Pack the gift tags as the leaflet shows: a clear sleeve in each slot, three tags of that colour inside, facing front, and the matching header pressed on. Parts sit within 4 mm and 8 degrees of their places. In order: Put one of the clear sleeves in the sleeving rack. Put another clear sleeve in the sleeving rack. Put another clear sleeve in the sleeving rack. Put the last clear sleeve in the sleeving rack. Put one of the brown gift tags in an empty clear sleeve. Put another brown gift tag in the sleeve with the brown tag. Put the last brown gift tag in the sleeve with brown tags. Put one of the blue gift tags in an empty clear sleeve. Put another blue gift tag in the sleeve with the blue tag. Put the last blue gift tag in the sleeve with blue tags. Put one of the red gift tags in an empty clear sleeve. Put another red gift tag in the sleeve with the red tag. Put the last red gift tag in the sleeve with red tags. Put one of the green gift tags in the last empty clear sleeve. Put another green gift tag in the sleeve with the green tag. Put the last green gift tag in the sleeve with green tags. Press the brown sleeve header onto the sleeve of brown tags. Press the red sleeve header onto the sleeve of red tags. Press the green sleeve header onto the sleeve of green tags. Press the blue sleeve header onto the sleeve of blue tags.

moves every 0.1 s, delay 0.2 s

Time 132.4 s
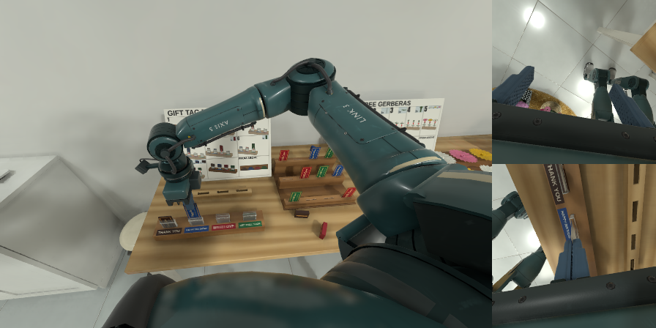C542 R460597317501600499491501600000e530522334 L378578255500600501588499548110e373536181 E472542

R500505500
R500510500
R501512500
R500512501
R499512501
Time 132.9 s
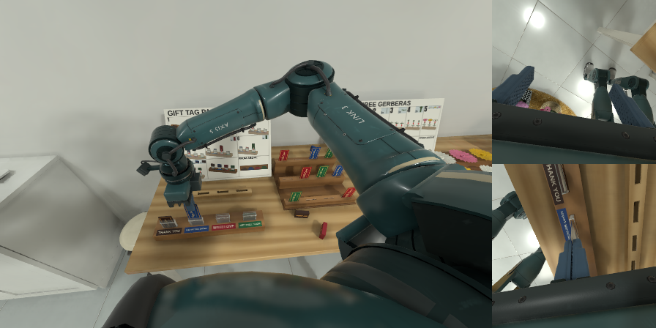C542 R461599317501600499491501600000e530524334 L378578255500600501588499548110e373536181 E472542

R499512501
R500512500
R500512500
R500512500
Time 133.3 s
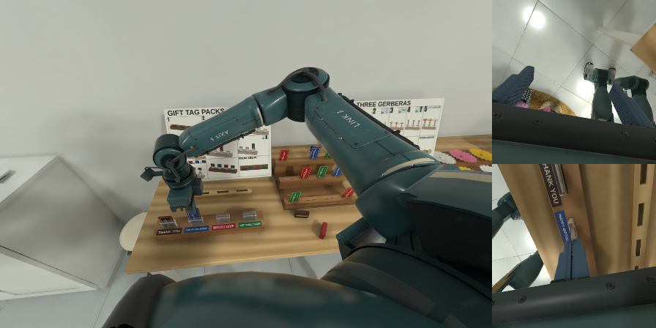C542 R460604317501600499491501600000e529526334 L378578255500600501588499548110e373536181 E472542

R500511500
R501507500
hold
hold
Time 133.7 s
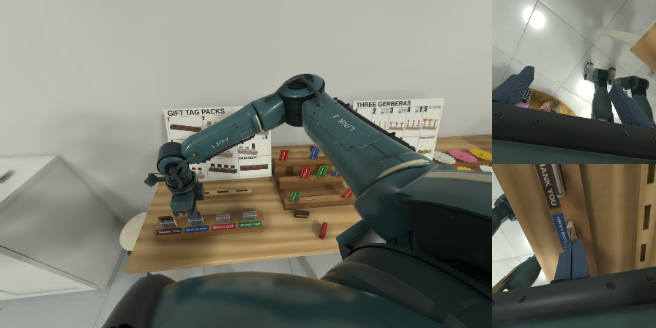C542 R460609317501600499491501600000e529529334 L378578255500600501588499548110e373536181 E472542

hold
R500500500500500500515
hold
hold
hold
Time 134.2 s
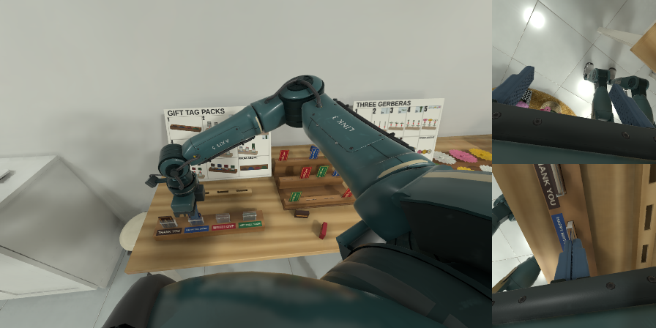C542 R461610317501600499491501600002e529530334 L378578255500600501588499548110e373536181 E472542

hold
hold
R499493500
R499487500
R500484500
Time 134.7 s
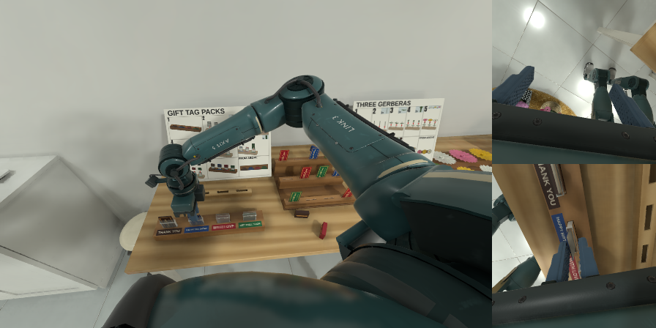C542 R461610317501600499491501600015e529530334 L378578255500600501588499548110e373536181 E472542

R500485500
R500491500
hold
R500500500
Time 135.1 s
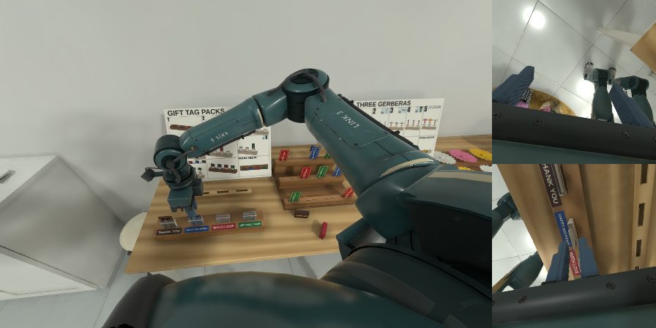C542 R460603317501600499491501600015e530527334 L378578255500600501588499548110e373536181 E472542

hold
R502499501500500500504
R514497505
R528495510e528492504
R541496514e542492505
R548497516e549494503
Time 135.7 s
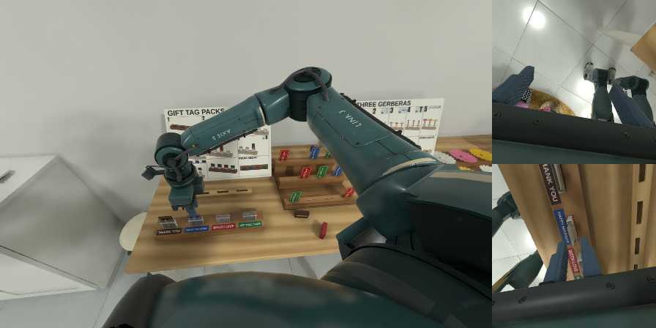C542 R463603318501600499491501600019e532526335 L378578255500600501588499548110e373536181 E472542

R550498518
R550499519501500500500
R549498519
R550499519
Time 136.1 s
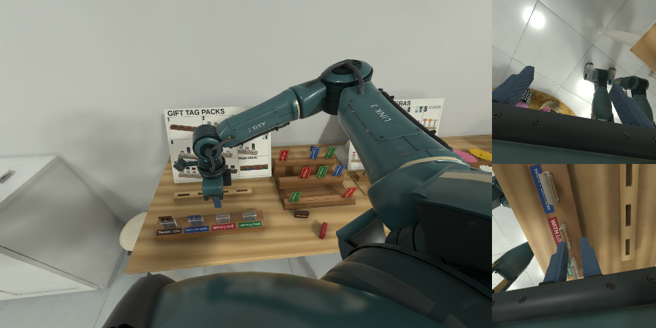C542 R481601324501600500491501600019e552523336 L378578255500600501588499548110e373536181 E472542

R550498520
R550498520e548502482
R549498519501500499500
R549498518
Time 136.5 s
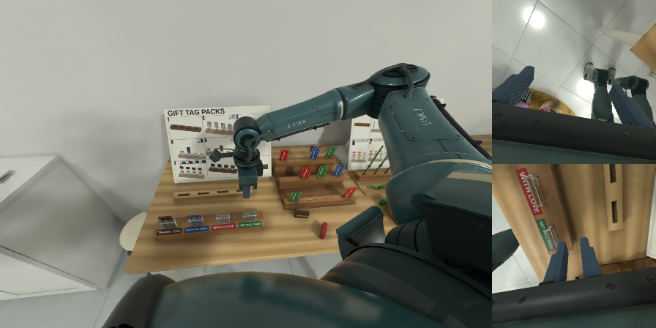C542 R503601332500600501491500600019e575525331 L378578255500600501588499548110e373536181 E472542

R550497518
R551496519
R549497519
R546500519
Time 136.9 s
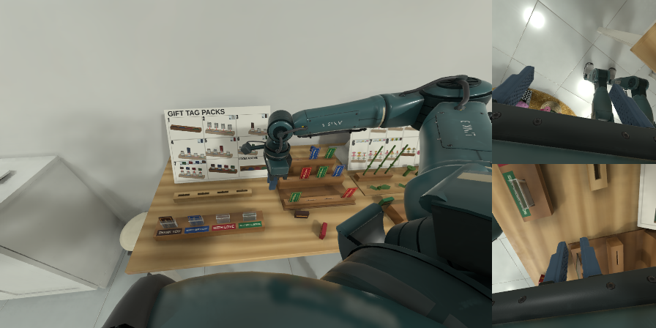C542 R524600340501600501491499600019e594528321 L378579255500600501588499548110e373536180 E472542

R545500518
R544500517
R544499516
R546500516
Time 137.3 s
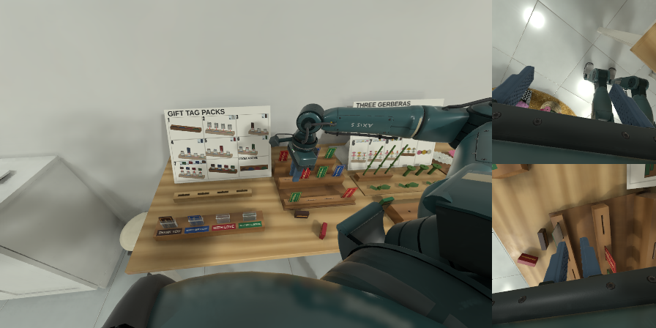C542 R544599348501600501491499600019e607533309 L378579255500600501588499548110e373536180 E472542

R545500517
R544500518
R545500518
R545501517e506507488
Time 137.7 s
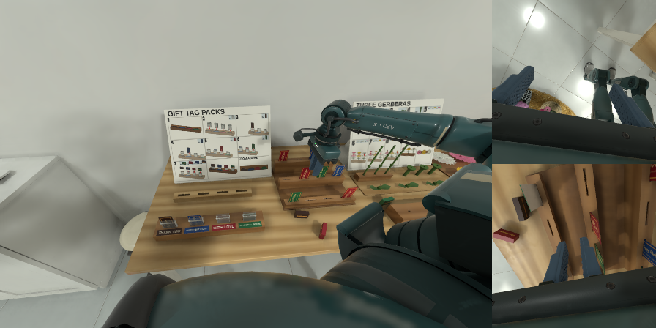C542 R563599355501600501491499600019e614536300 L378578255500600501588499548110e373536181 E472542

R546501517e505507491
R543500517501500500500
R531501513
R518504508
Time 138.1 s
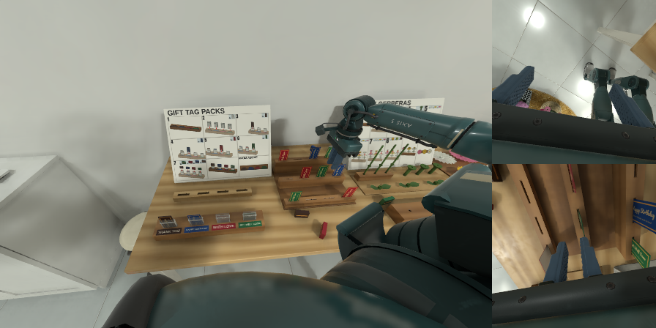C542 R582598362501600501491499600019e616538295 L378578255500600501588499548110e373536181 E472542

R510505505
R509504504
R506503502
hold
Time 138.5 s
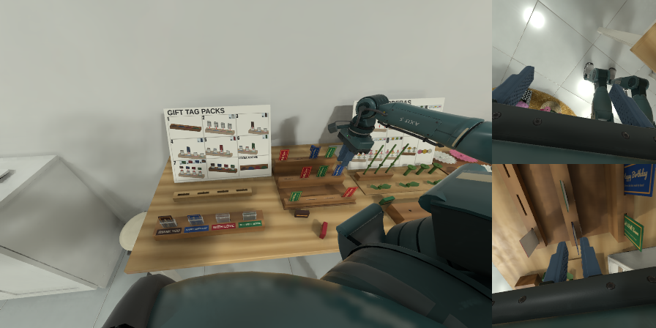C542 R592600366500600502491498600019e617538295 L378577255500600501588499548110e373536181 E472542

hold
hold
R500505499
R499510498
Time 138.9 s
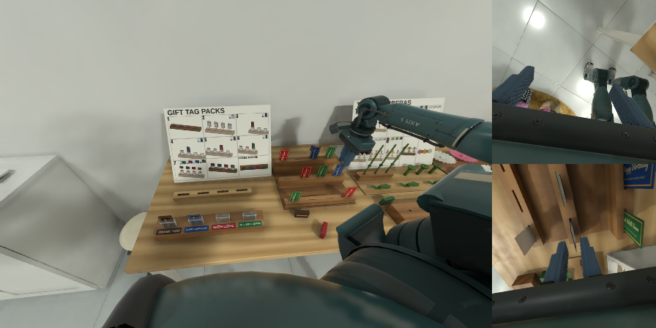C542 R593600367501600502491498600019e617538295 L378577255500600501588499548110e373536181 E472542

R498512498
R498511499
R499507500
hold
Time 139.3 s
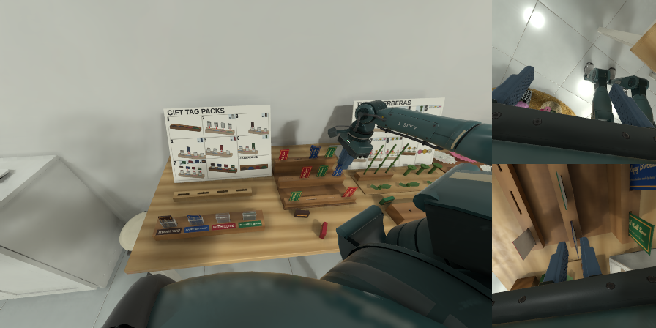C542 R593604366501600502491498600019e617538295 L378577255500600501588499548110e373536181 E472542

hold
R500500500
R500500500500500500481
hold
hold
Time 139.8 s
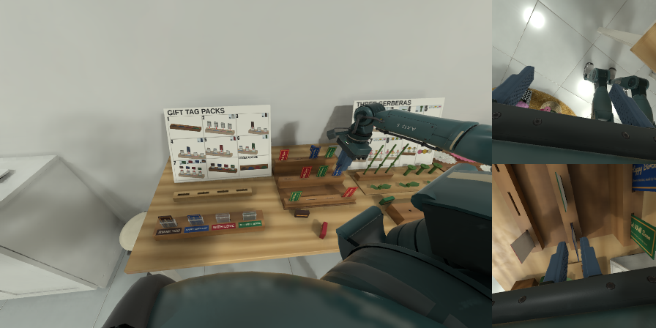C542 R593605366501600502491498600019e617538295 L378577255500600501588499548110e373536181 E472542

hold
hold
hold
R500495500
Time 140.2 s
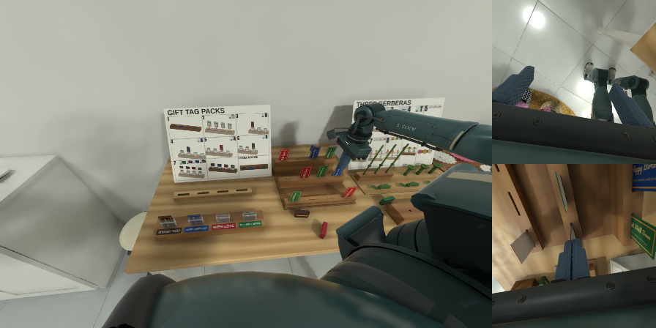C542 R593605366501600502491498600000e617538295 L378577255500600501588499548110e373536181 E472542

R499490500
R499488500
R499486499
R497477497
R494468495
